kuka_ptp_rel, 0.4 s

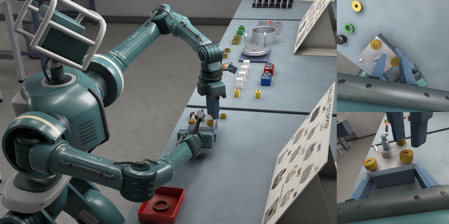R joints 83 11 -102 93 -37 10 -63, 398 218 27, -5 95 -29, 100 5 0, 84. L joints -49 133 56 106 115 -82 -95, 435 234 93, 0 0 -100, 59 -81 0, 30. Torso joints 281. Base. Camera 798 -1342 943, -28 84 -46, 96 28 -7

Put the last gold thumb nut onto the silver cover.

R: PTP_REL {A1 0.06, A2 0.03, A3 -0.01, A4 0.06, A5 0.01, A6 -0.03, A7 0.03}
R: GRIP(73.9)
L: PTP_REL {A1 4.26, A2 -0.12, A3 -5.71, A4 -3.71, A5 2.57, A6 0.13, A7 39.60}
